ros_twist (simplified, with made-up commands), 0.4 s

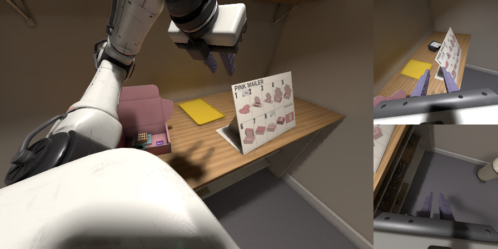R 438 -157 958, 37 8 -92, 0 -100 -9, 20. L 416 315 1173, 76 25 -61, 31 -95 0, 40. Base. Head 54 38. Camera 120 70 1263, 46 64 -61, 81 -58 0

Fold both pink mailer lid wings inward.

right_twist: {linear: {x: 0.000, y: 0.000, z: 0.000}, angular: {x: 0.00, y: 0.00, z: 0.00}}
right_gripper: {position: 0.020}
left_twist: {linear: {x: -0.002, y: 0.001, z: 0.000}, angular: {x: 0.00, y: 0.00, z: 0.00}}
left_gripper: {position: 0.040}
cmd_vel: {linear: {x: 0.000, y: 0.000}, angular: {z: 0.625}}
head: {pan: 0.00, tilt: 0.00}
